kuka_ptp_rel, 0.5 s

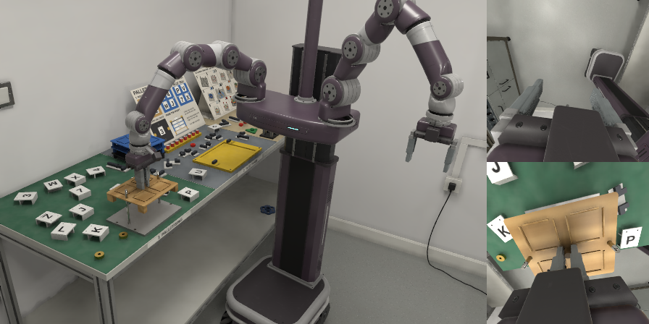R joints 10 61 12 68 0 39 74, 553 -272 127, 0 0 -100, -100 -10 0, 14. L joints 72 21 3 114 0 41 -72, 174 529 323, 0 0 -100, 0 -100 0, 94. Torso joints 845. Base. Camera 1376 717 817, -74 -52 -43, -59 81 4

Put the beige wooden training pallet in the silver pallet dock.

R: PTP_REL {A1 -0.01, A2 1.84, A3 0.15, A4 -1.27, A5 0.01, A6 -0.72, A7 0.00}
R: GRIP(0.0)
